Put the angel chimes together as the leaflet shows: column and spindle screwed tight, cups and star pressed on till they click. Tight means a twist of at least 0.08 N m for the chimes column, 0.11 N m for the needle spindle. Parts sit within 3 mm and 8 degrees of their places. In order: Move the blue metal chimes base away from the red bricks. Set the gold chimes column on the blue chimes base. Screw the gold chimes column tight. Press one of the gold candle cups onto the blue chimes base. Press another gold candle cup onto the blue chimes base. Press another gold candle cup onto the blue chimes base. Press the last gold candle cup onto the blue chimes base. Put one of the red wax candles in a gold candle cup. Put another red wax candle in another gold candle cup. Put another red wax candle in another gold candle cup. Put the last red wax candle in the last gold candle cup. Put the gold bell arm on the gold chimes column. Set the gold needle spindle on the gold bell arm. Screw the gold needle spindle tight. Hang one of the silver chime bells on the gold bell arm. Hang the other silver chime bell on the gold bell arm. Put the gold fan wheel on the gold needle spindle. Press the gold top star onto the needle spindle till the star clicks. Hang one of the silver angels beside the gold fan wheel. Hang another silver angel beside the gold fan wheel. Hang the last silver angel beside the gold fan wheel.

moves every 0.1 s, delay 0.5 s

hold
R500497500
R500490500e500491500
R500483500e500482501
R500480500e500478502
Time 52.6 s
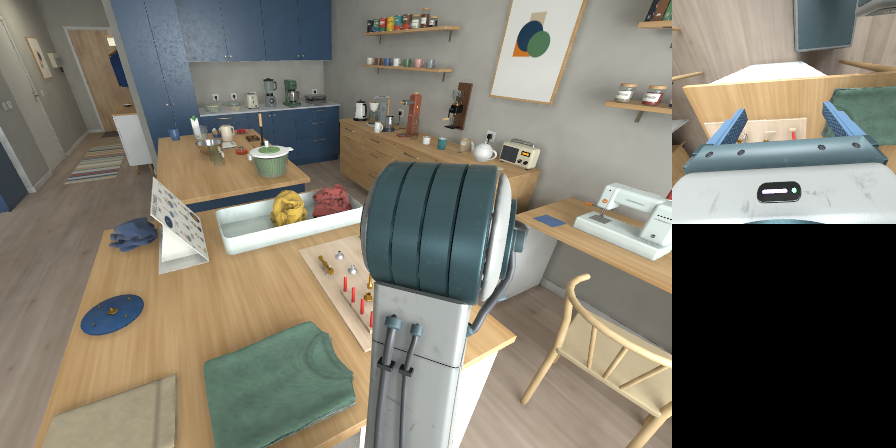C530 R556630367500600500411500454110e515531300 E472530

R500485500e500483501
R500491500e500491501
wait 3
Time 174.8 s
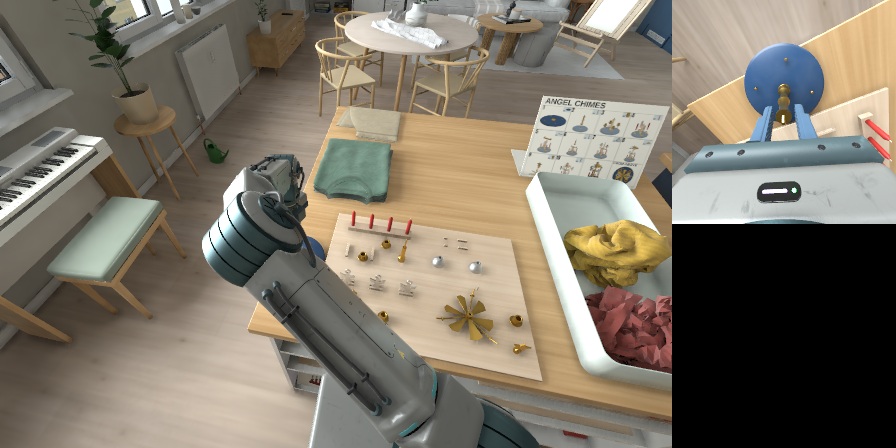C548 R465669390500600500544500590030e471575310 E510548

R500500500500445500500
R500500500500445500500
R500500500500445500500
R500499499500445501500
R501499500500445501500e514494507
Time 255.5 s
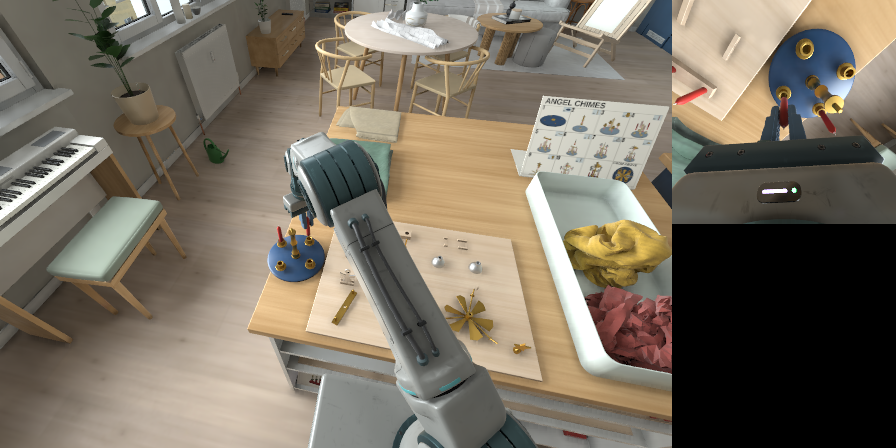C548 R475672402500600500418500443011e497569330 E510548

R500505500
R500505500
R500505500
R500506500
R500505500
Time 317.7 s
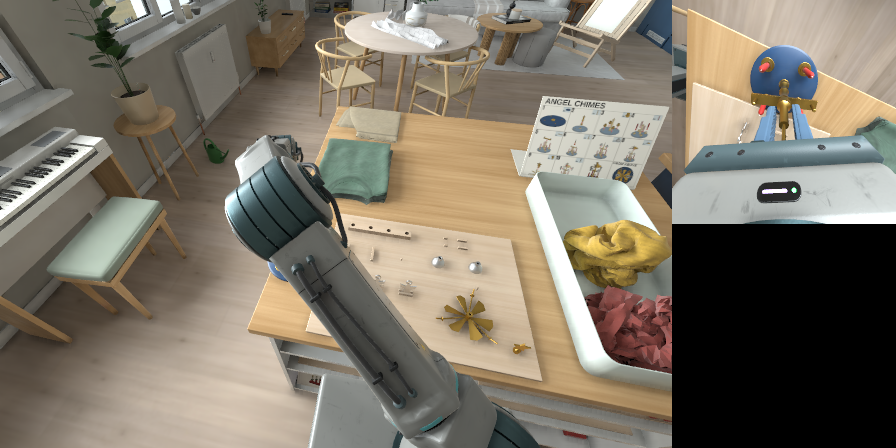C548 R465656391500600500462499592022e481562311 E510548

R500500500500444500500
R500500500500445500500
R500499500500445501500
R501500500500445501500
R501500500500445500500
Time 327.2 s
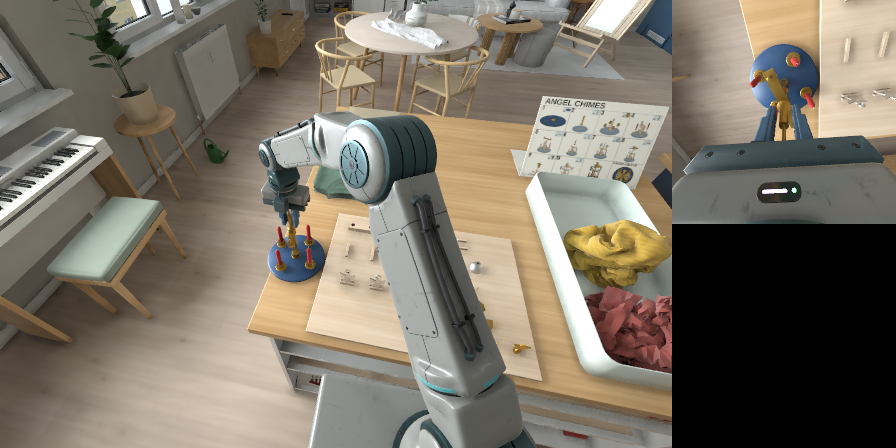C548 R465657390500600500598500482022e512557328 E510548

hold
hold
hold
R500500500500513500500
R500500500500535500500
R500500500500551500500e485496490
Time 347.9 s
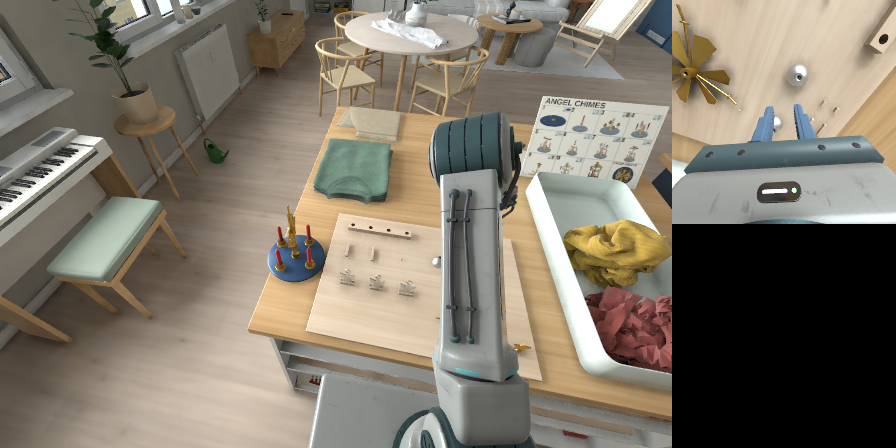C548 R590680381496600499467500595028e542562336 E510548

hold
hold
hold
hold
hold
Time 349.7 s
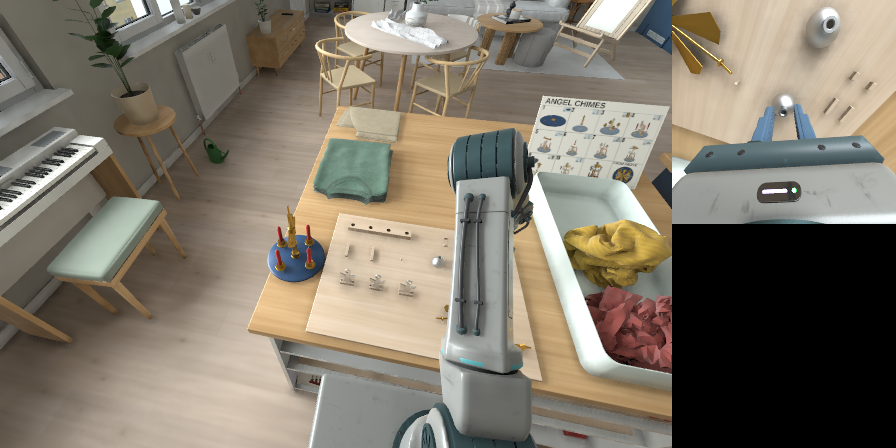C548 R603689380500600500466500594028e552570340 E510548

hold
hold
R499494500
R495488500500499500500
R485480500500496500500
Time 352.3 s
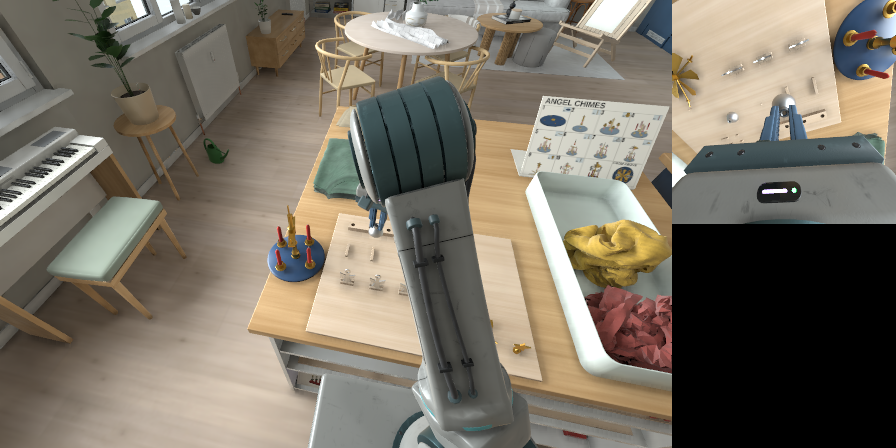C548 R520649382500600500410500543013e513541310 E510548

R449479502500486500500
R449479502500486500500
R451481502500487500500
R457486502500488500500e483510502
R468499501500491500500
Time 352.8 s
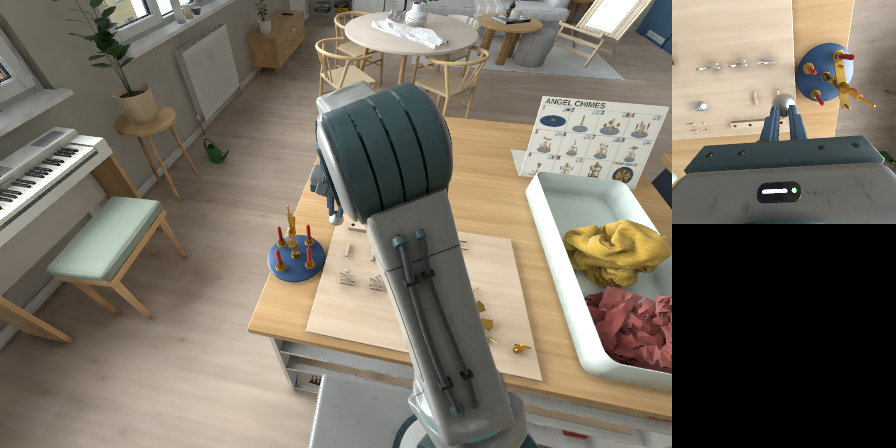C548 R494637383500600501402500519013e506540305 E510548

R479511500500494501500
R491523500
R498530501
R500533500500500500500
R500530500
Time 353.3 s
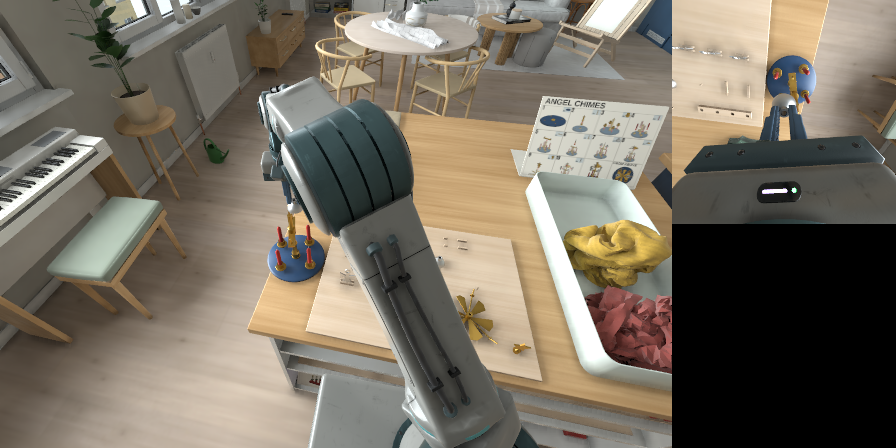C548 R469628384500600501400501495013e499544304 E510548

R500523500
R501515500
hold
hold
R500499500
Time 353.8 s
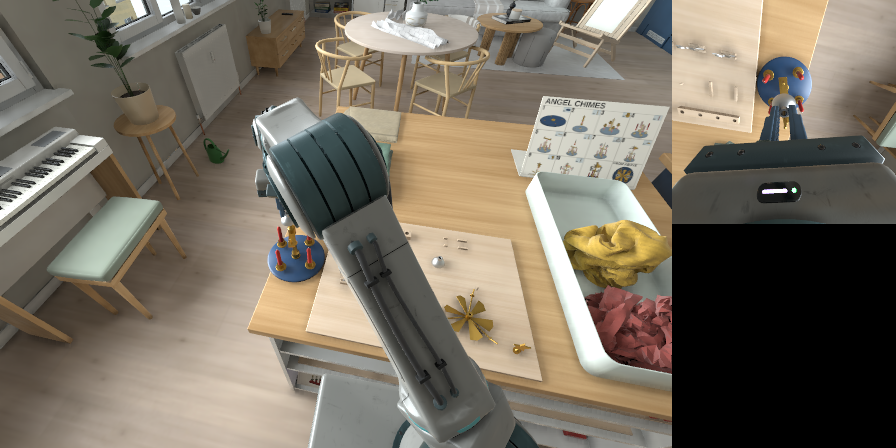C548 R465642384500600500400500492013e494548308 E510548

R500500500
hold
hold
hold
hold
hold
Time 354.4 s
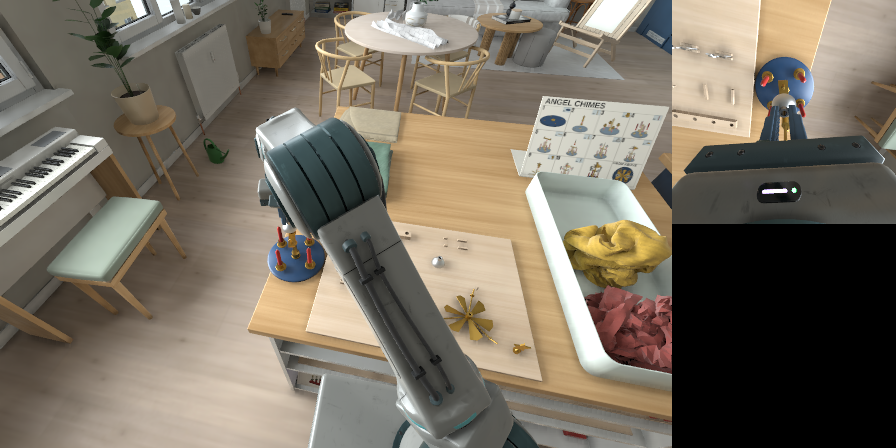C548 R465647384500600500400500492013e493551309 E510548

R501500495
R501501489
R501502486
R501502487
R501501493
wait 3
R500501500
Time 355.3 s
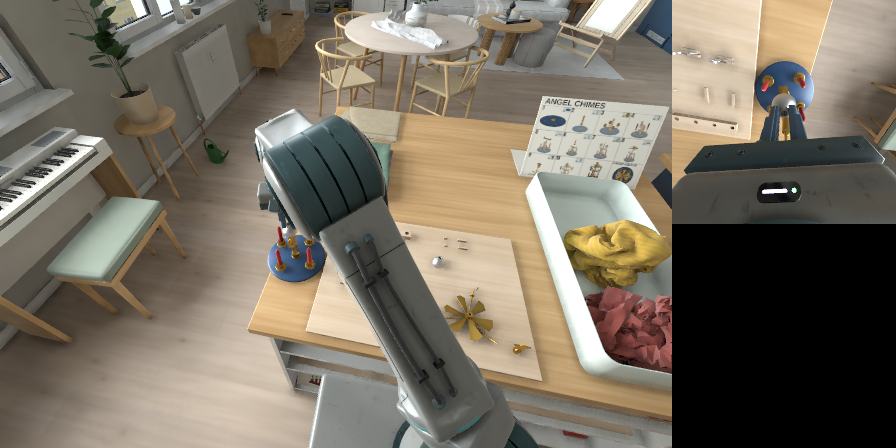C548 R465648381500600501400500492013e493549307 E510548

R500504500
R500505500
R501506500
R501505500
R500505500
R500505500
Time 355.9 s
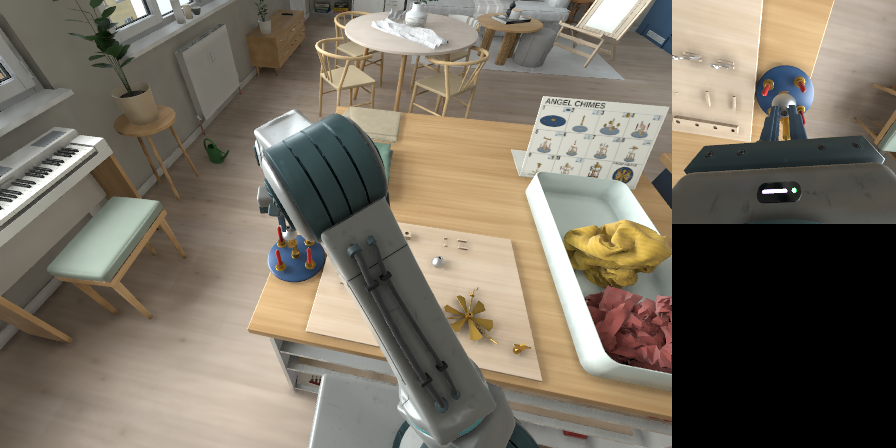C548 R466649379500600500400500492013e494548306 E510548

R500505499
R500505499
R500505500
R500506500
R501506500
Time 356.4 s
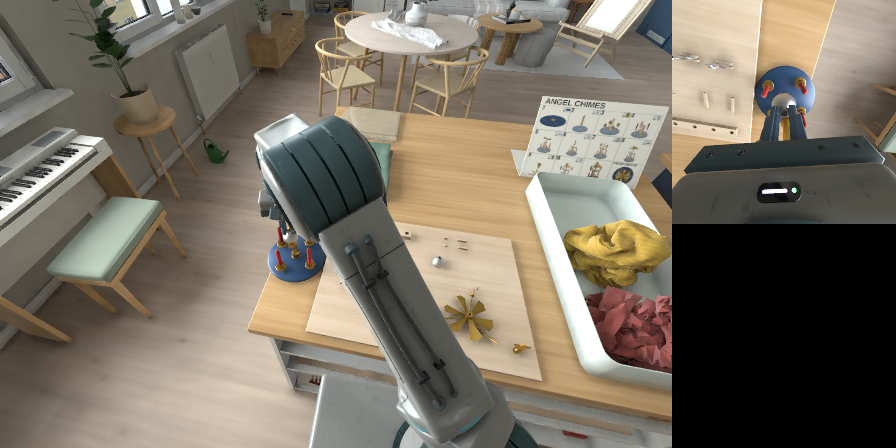C548 R466651379500600500400500492013e493549307 E510548

R501506500
R500505500
R500505499
R500505499
R500505500
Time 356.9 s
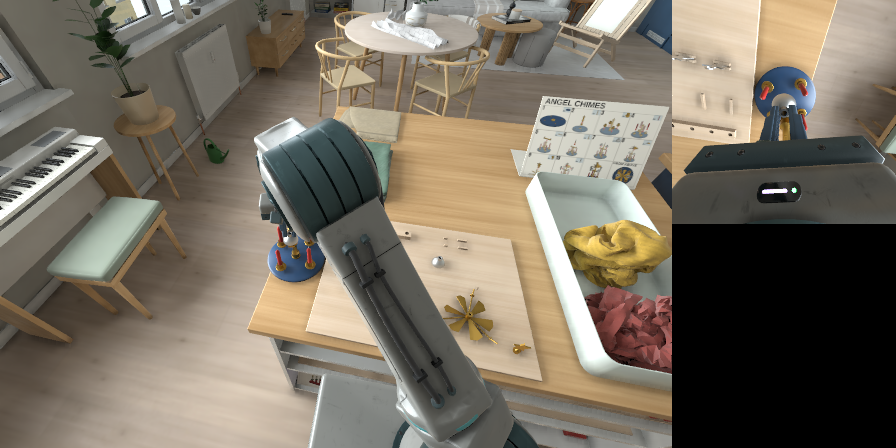C548 R466654379500600500400500492013e492550308 E510548

R500505500
R500505500
R500506500
R500507500
R500500500
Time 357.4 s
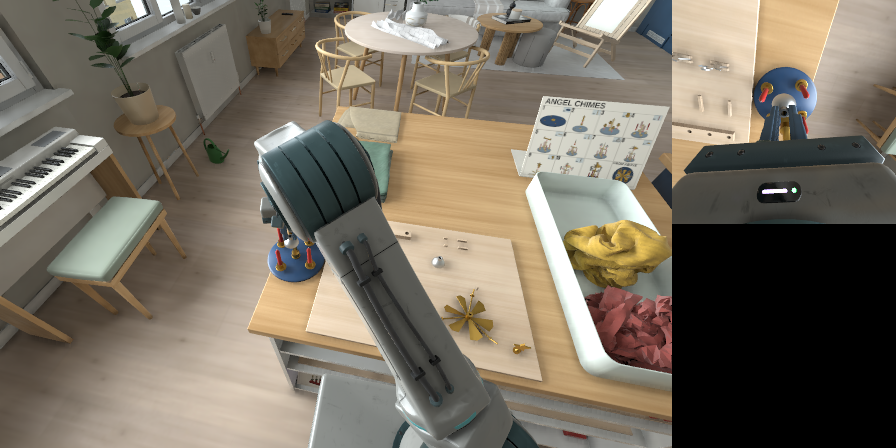C548 R466657379500600501400500492013e492551309 E510548

hold
hold
hold
hold
hold
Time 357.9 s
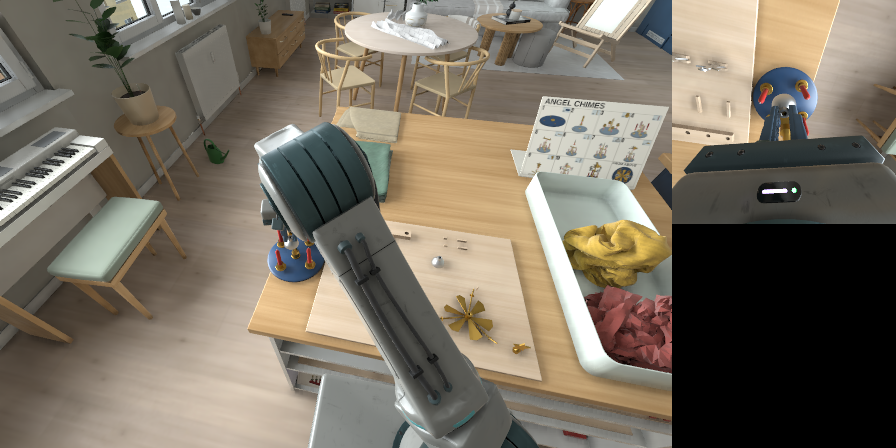C548 R465659379500600501400500492013e491552310 E510548

R500499500500500500515
R500499500500500500514
hold
hold
hold
R501494500
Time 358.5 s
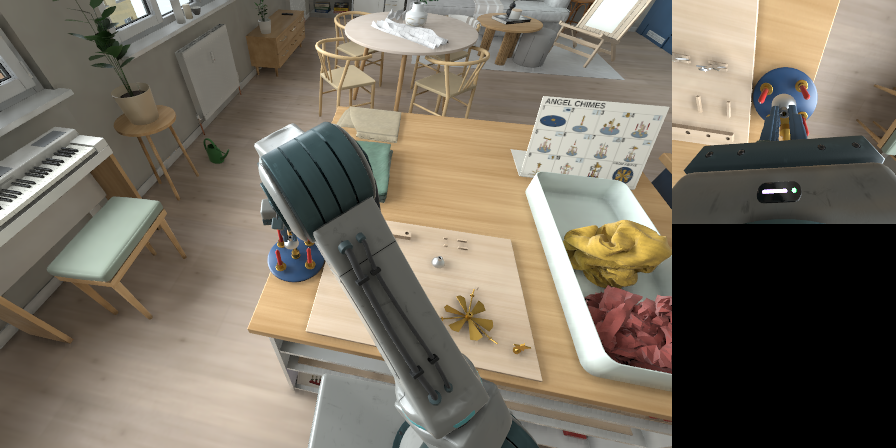C548 R466659379500600500400500492017e492552310 E510548

R501487500
R505480500500500500504
R512479500
R525489501
R537501502500500500497
R546511503
R550514503
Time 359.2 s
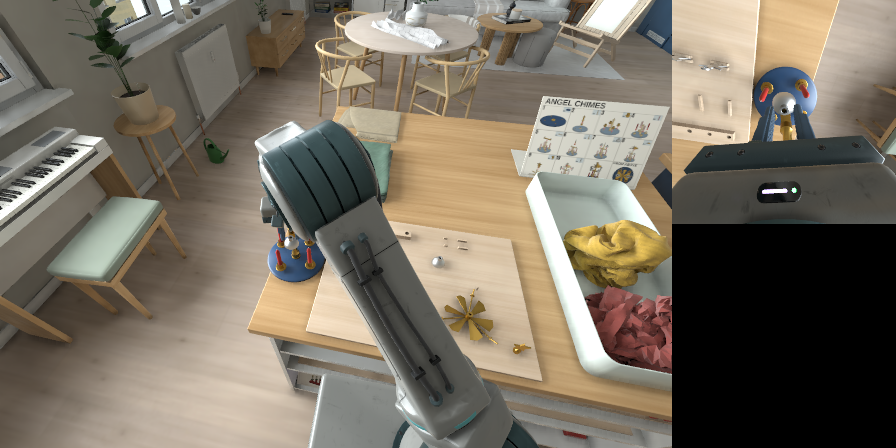C548 R466656379500600500400500492027e492551309 E510548

R551516502
R551517502
R551517502
R551517503e517502513
R551516503
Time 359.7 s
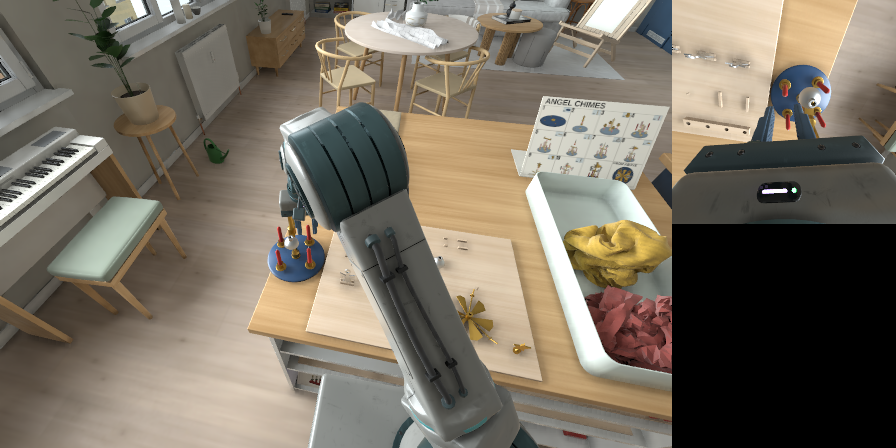C548 R480653380500600501400500492028e500546308 E510548

R551517503
R551517502
R551517502
R551517502
R551517503
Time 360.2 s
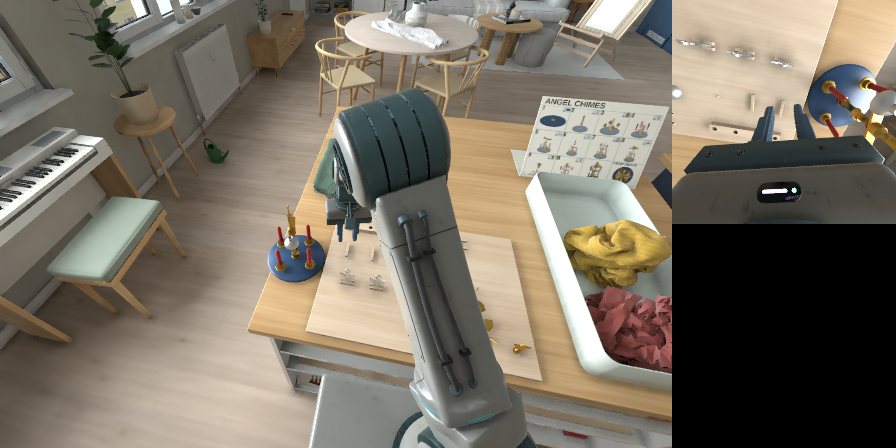C548 R507662381500600500400500492028e510545314 E510548

R551517503
R551516503
R551516502
R550516503e527515514
R549516503
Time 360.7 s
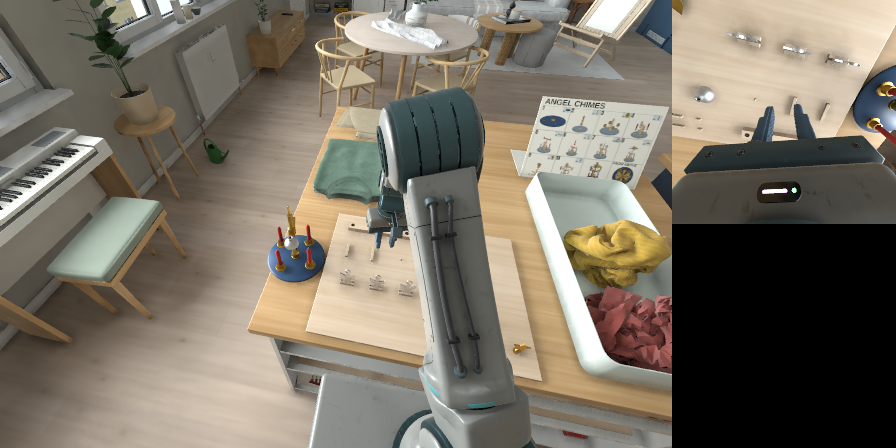C548 R533671382500600500400500492028e522548322 E510548

R545515502500500500500
R535511502
R523508501
R510504501
R503501500
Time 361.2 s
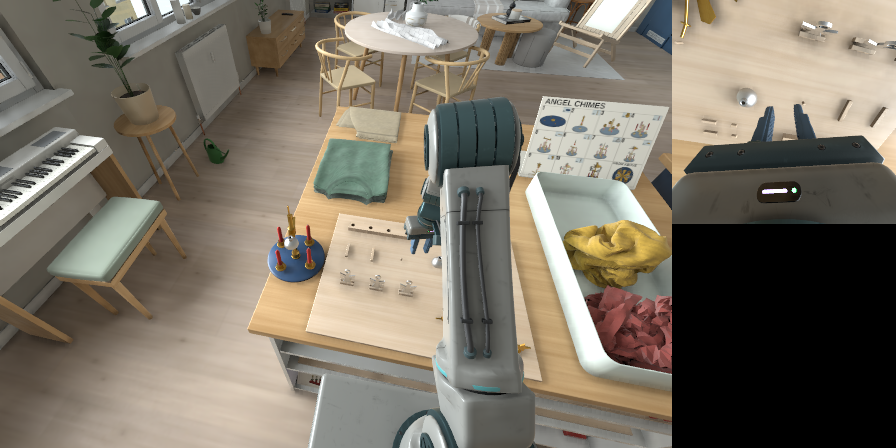C548 R560679384500600500400500492028e537554330 E510548

hold
hold
hold
hold
hold
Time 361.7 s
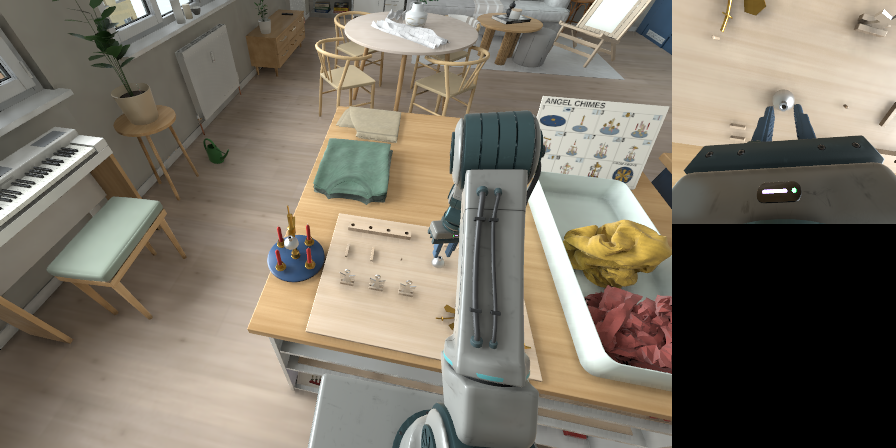C548 R575685385500600500400500492028e548559334 E510548

R500502500
R499504500
R499508499
R500511499
R500510500
R500506501
R500503500
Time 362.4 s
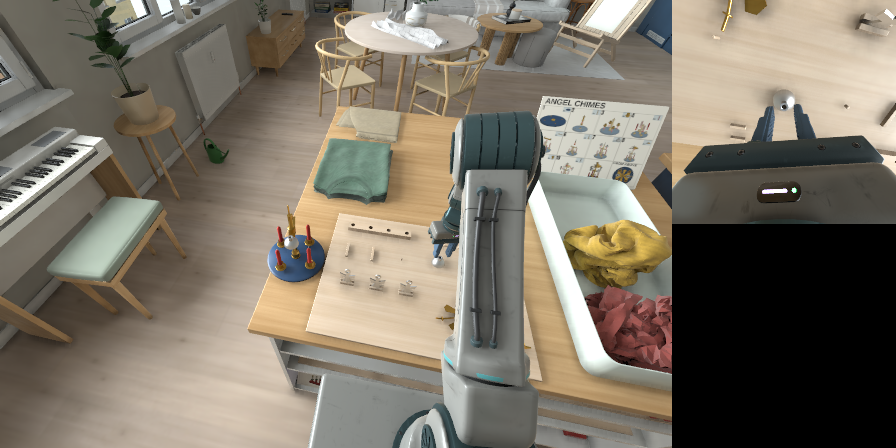C548 R576685385500600500400500492028e547560334 E510548

hold
hold
R500499500500500500472
hold
R500500500
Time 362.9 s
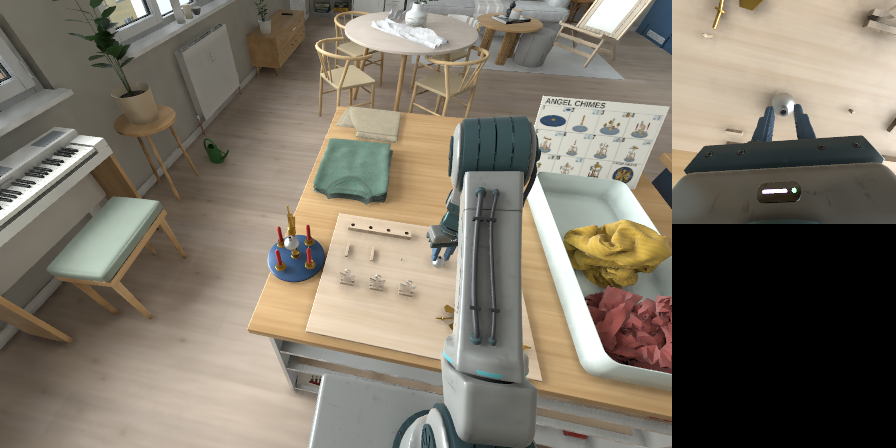C548 R575689384500600500400500492028e548562336 E510548

hold
hold
hold
R498494500
R494488501
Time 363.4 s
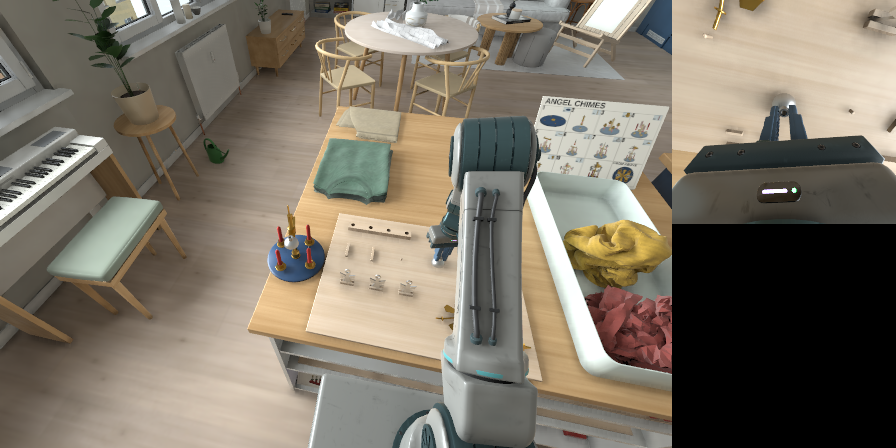C548 R575689384500600500400500492013e548562336 E510548

R484481503
R472478505
R459478508
R451481510
R447482511
R446482511e465494492
R446482511
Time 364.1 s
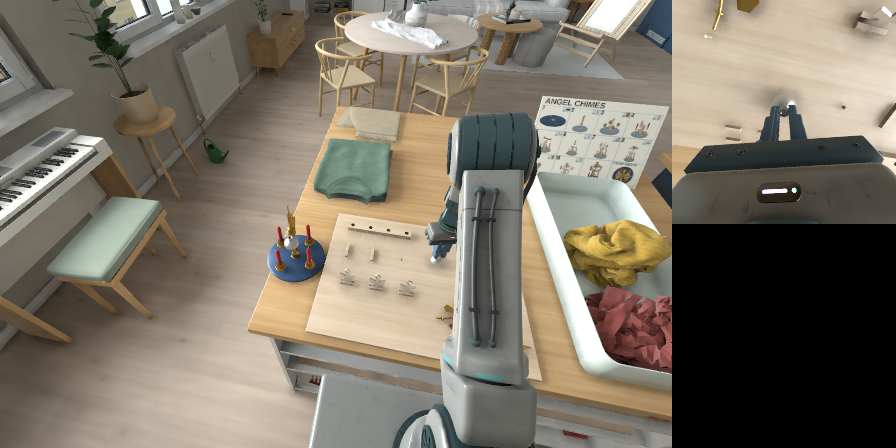C548 R572685385500600500400500492013e546559334 E510548

R446483511
R446483511
R446482511
R446482511
R447482511
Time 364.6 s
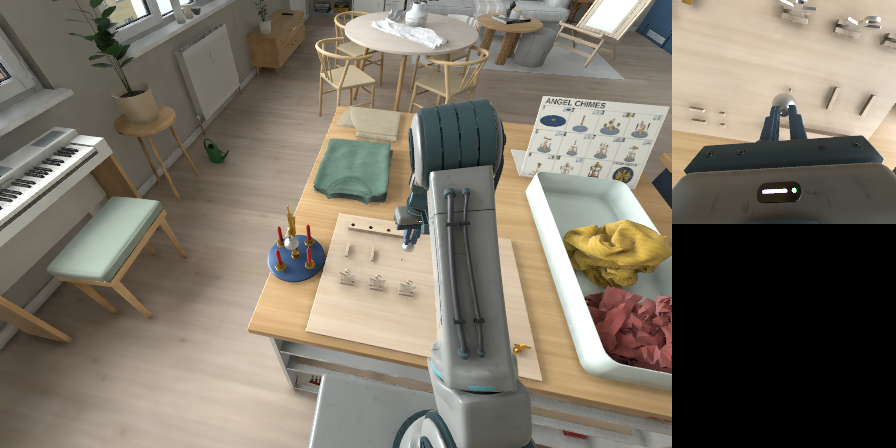C548 R548675390500600500400500492013e530554330 E510548

R447483511
R447483511
R446483511
R446482511e475512498
R446482511
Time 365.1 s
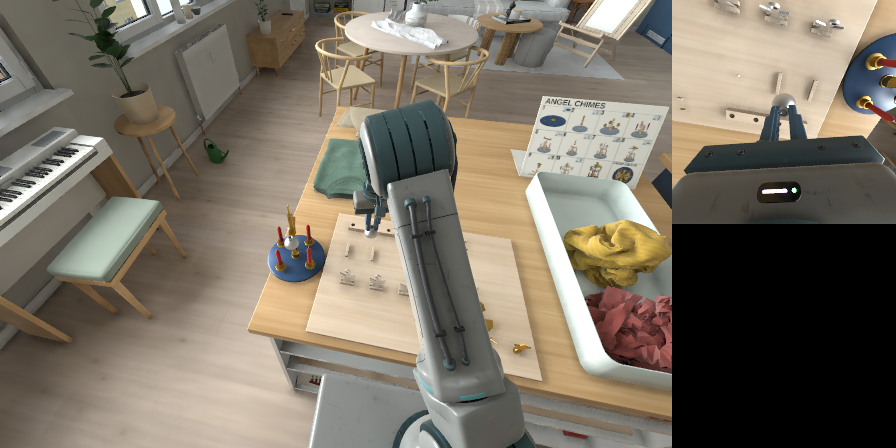C548 R519665396500600500400500492013e515554326 E510548

R447483511
R449483510
R453484510
R463488507
R476493505
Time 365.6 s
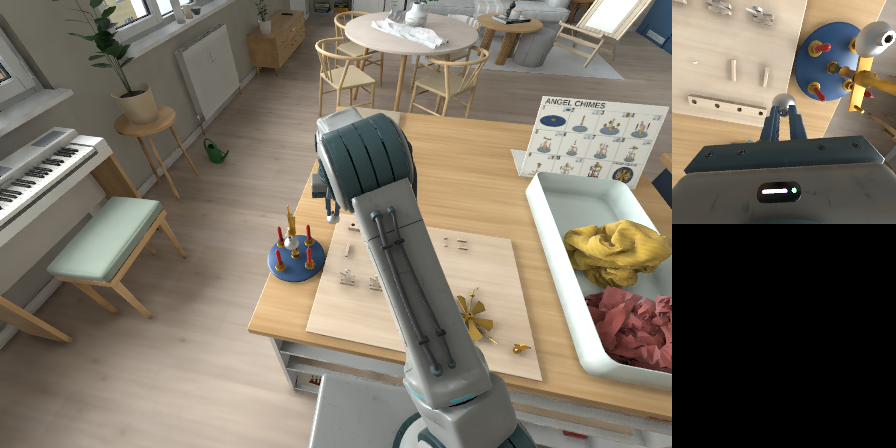C548 R491656401500600500400500492013e503558324 E510548

R489496503
hold
hold
hold
hold
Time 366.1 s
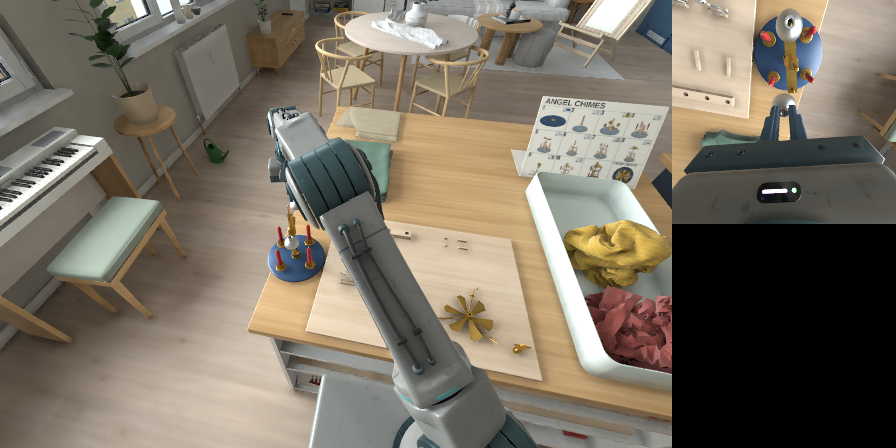C548 R466648406500600500400500492013e494567326 E510548

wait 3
R500500498
R501501496
R501501495
R501500494
R500500494
R500501494
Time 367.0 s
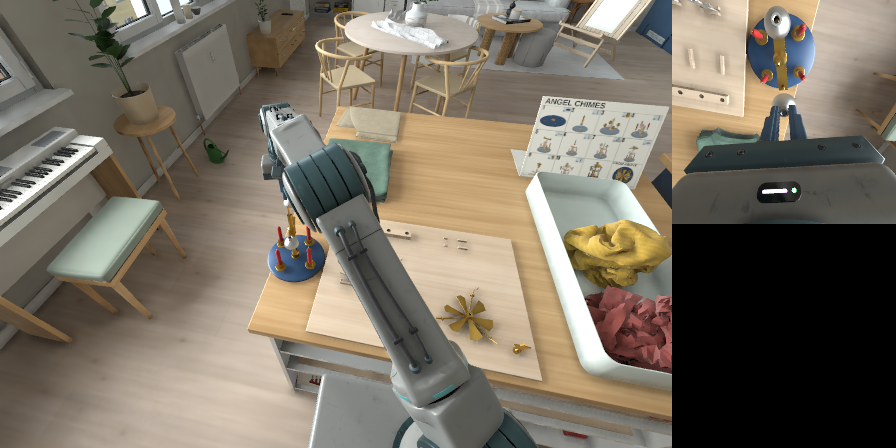C548 R463647407500600500400500492013e493568326 E510548

R501501495
R501501494
R501501495
R501503497
R500505499
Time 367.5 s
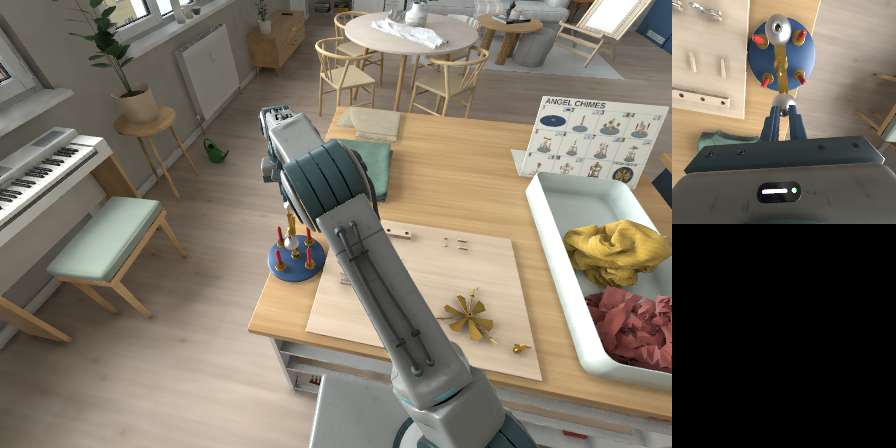C548 R463647405500600500400500492013e493566325 E510548

R500506500
R500505499
R501505500
R500505500
R500506500
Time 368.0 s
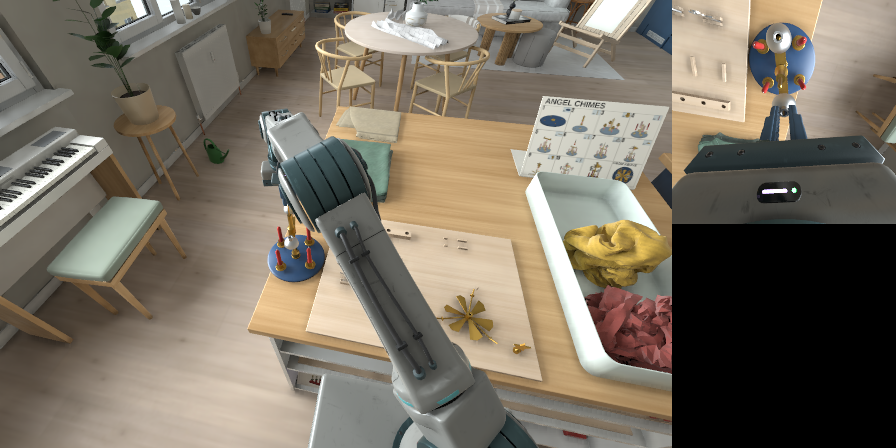C548 R464648402500600500400500492013e493564323 E510548

R500506500
R501505500
R501505500
R500505500
R500506499
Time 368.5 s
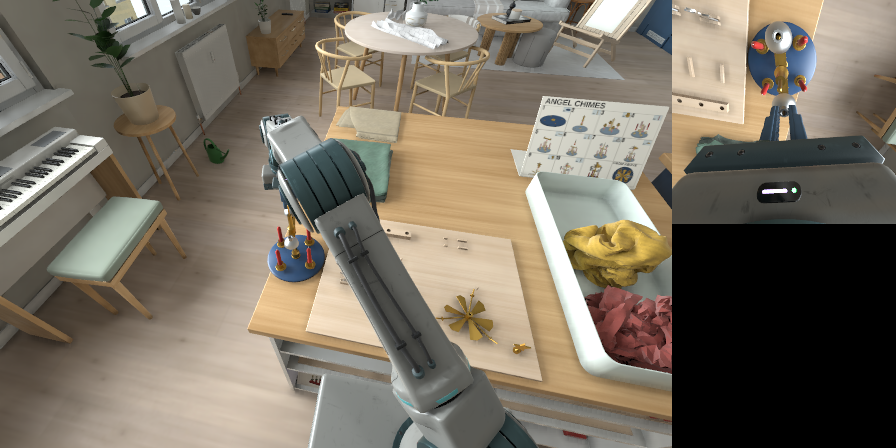C548 R464651402500600500400500492013e492565324 E510548

R500505500
R500505500
R500505500
R500506500
R500506500
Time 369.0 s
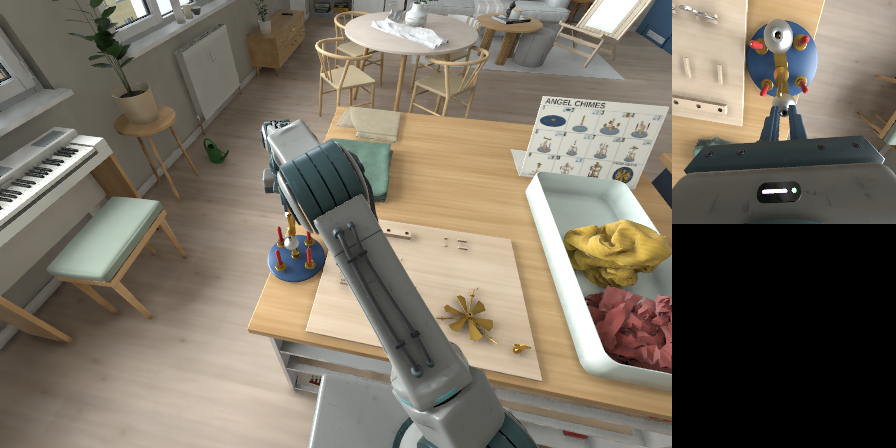C548 R464654402500600500400500492013e492566324 E510548

R500506500
R501505499
R501506499
hold
hold
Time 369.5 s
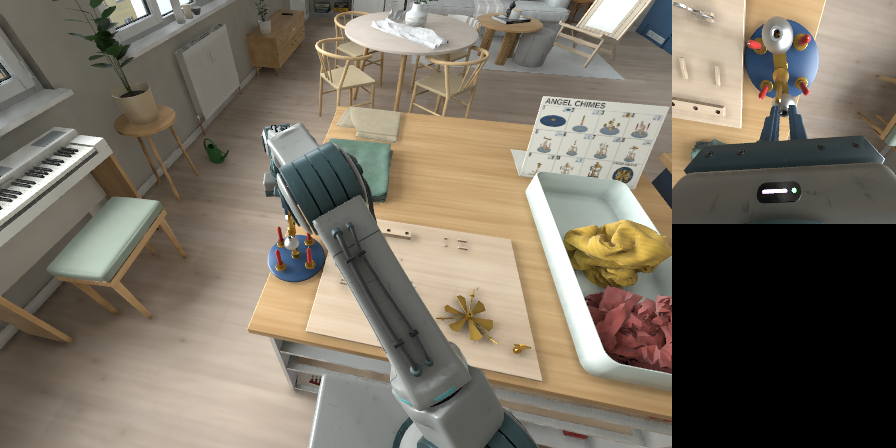C548 R464657402500600500400500492013e492567325 E510548

hold
R500502499
R500500499
R500499499
hold
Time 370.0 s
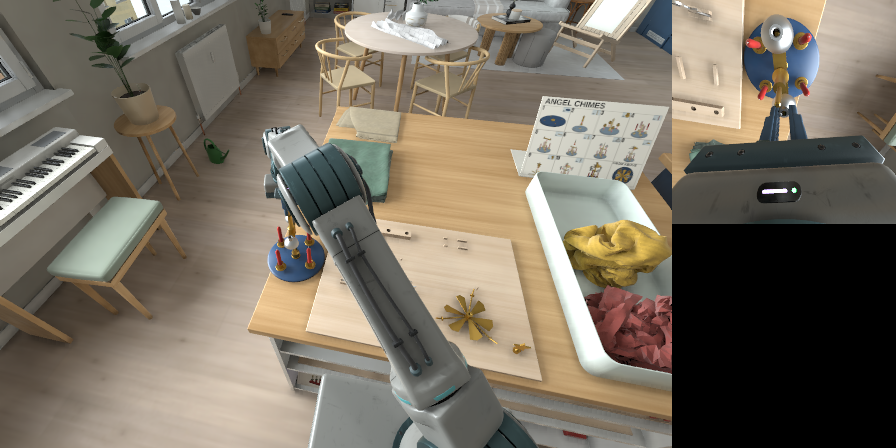C548 R464658402500600501400500492013e492568325 E510548

hold
R501499500500501500514
hold
R500500500
hold
R500499500
R500493500
R501486500
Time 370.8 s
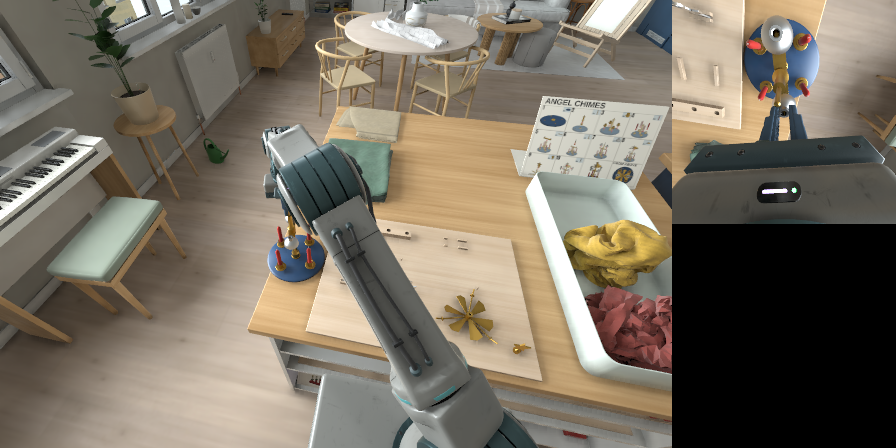C548 R464658402500600500400500492025e492567325 E510548

R505478498500500500504
R511475494
R524483488500502500500e507477486
R536496481500504500497e510474484
R544507477499505500500
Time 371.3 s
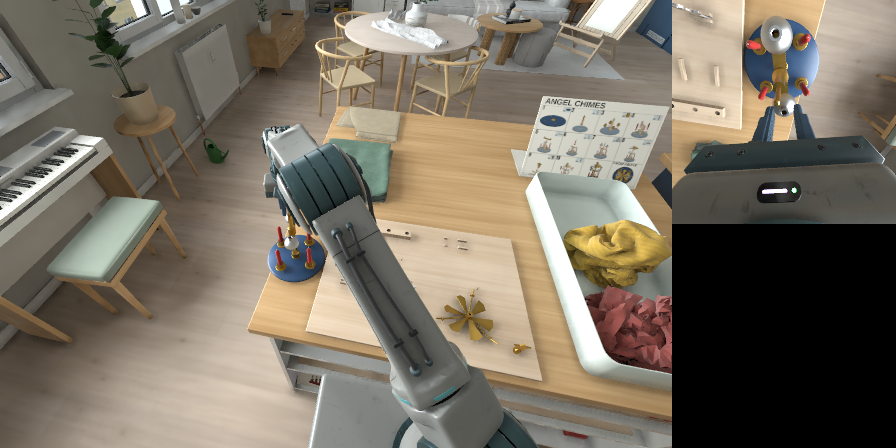C548 R464657402500600500400500493027e492567325 E510548

R548512475499505500500
R550514474500505499500
R551514473500505499500
R550514473500505500500
R550514474500506500500
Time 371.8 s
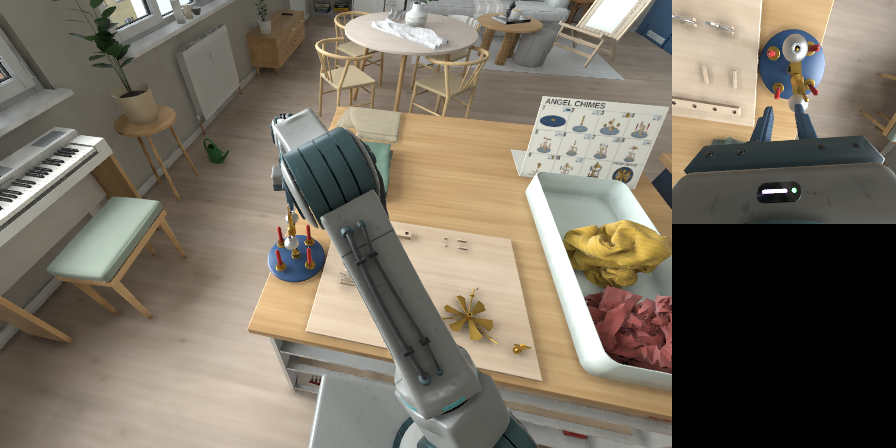C548 R473649398500600500400500495027e496557319 E510548

R550514474500506500500
R551514474500505500500
R551515475499505500500
R551515476499506499500e518495501
R551515477500506499500e519496503
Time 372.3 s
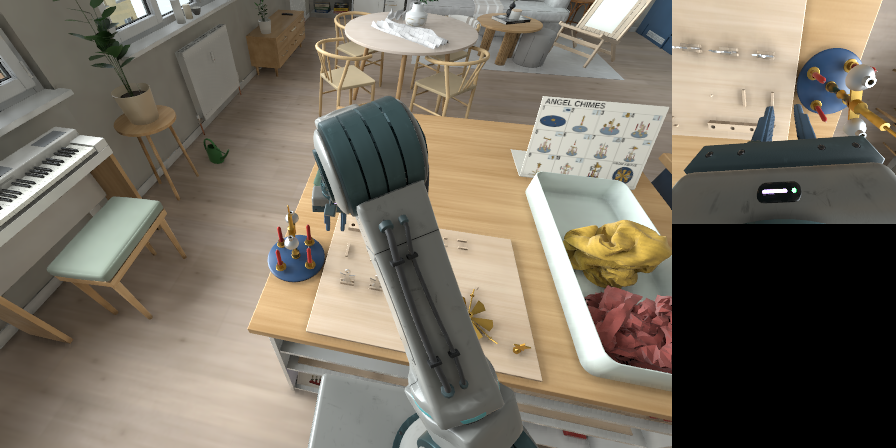C548 R498656384500600500400500505028e506546313 E510548

R552514478500505500500e522497505
R554514481500505500500e526500508
R554515484500506500500
R554515486500506500500
R554514487500505500500
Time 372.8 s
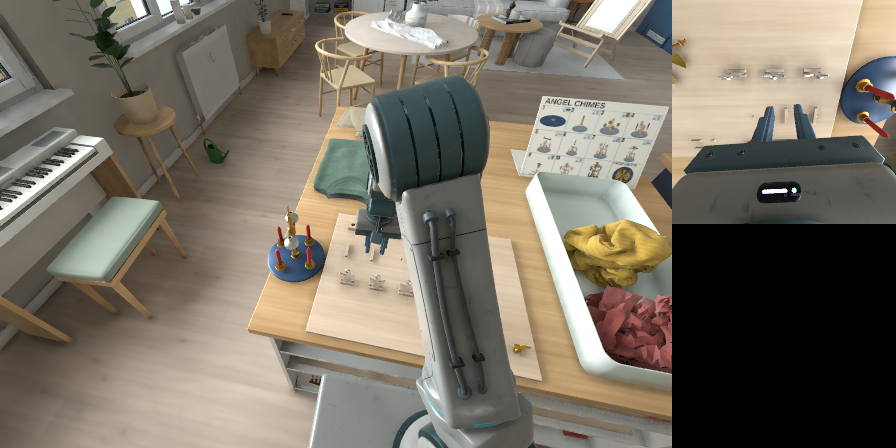C548 R525664371500600500401500515028e517541312 E510548

R552514483500505499500
R548514477500505499500
R543513469500505500500
R539513463500504500500
R534514465500504500500
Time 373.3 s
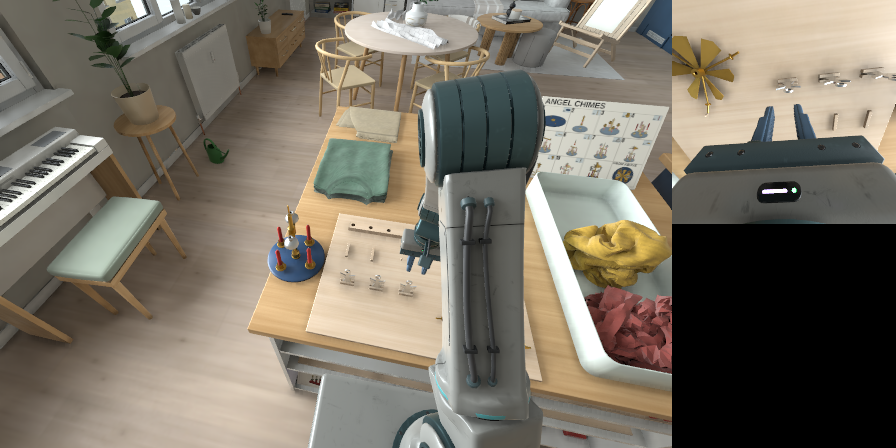C548 R553672362500600500403500525028e531541316 E510548

R526515471500503500500
R516514482500502500500
R507511491
R502506498
hold
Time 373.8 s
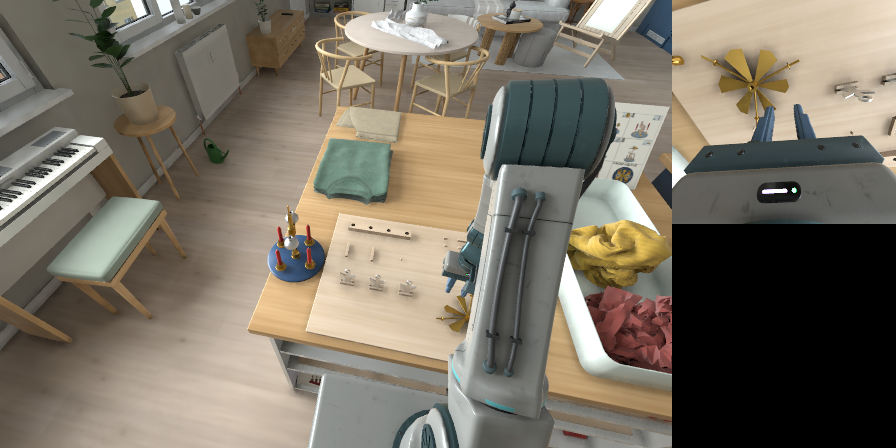C548 R577679348500600500405500533028e549543318 E510548

R500500500
hold
hold
hold
hold
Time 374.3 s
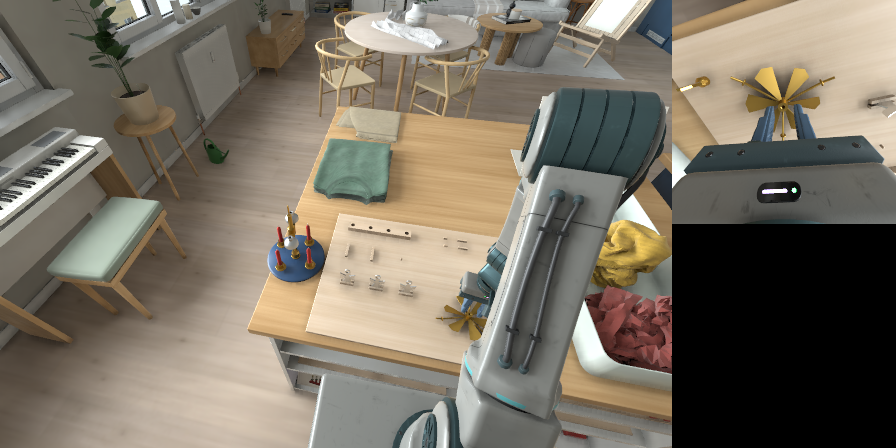C548 R585685339500600500407500536028e560545318 E510548

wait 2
R501502500
R501505500
R501511500
R500515500
R501513500
R500508500
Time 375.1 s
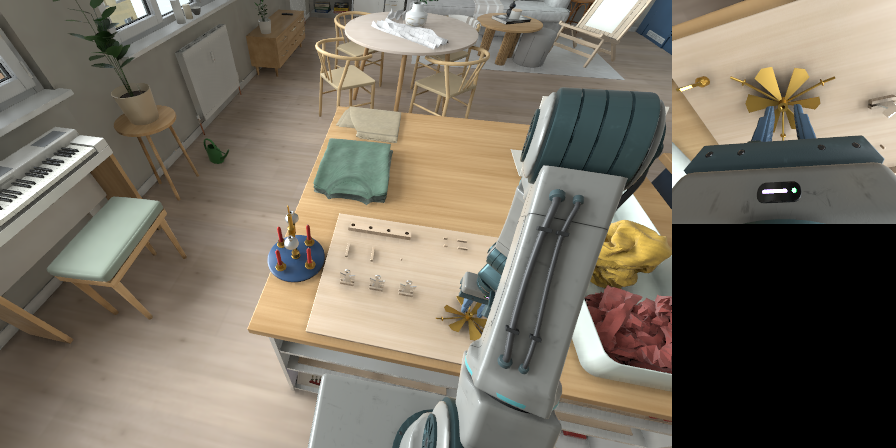C548 R585686339500600500407500536028e560545318 E510548

hold
hold
hold
R500500500499500500472
hold
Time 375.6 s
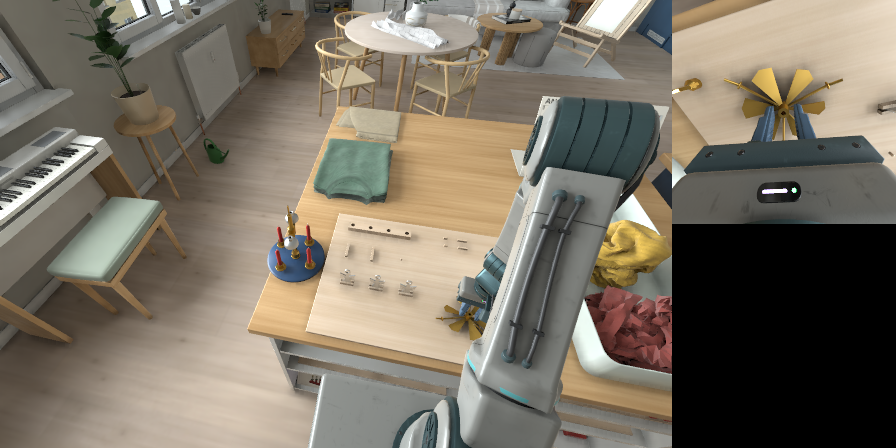C548 R585691340500600500407500536028e563549320 E510548

hold
hold
hold
hold
R500493500
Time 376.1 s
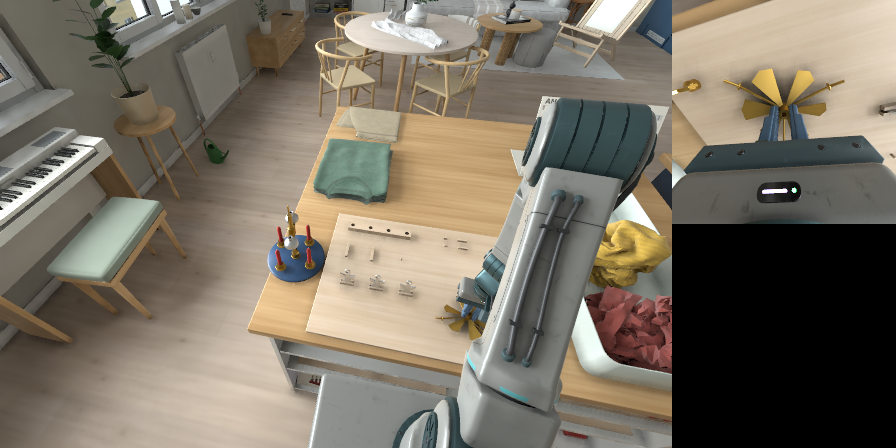C548 R585692340500600500407500536015e564550321 E510548

R499486501
R495476505
R489471511500498500500
R479470522500497500500
R471474531500496499500e459491497
R464477535500495499500e459494498
R460479534500494500500e464496497
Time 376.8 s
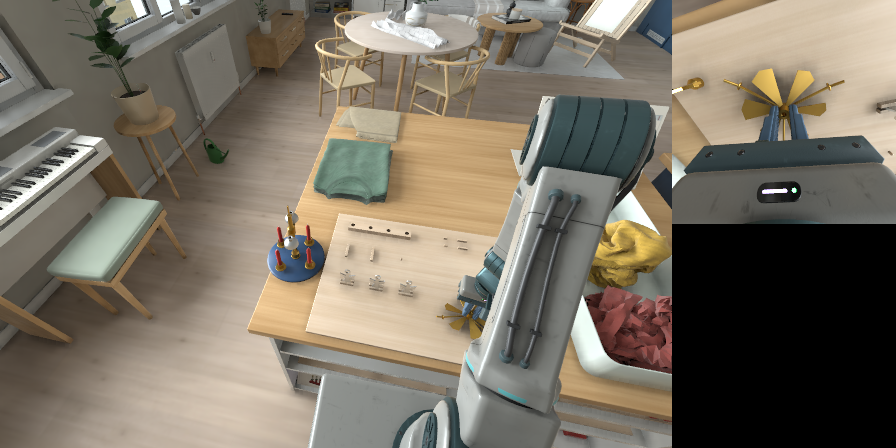C548 R585689340500600500407500536015e561548320 E510548

R457478527500494500500
R454478521500494500500
R450478515500494500500
R448477513500494501500
R449477511500494501500
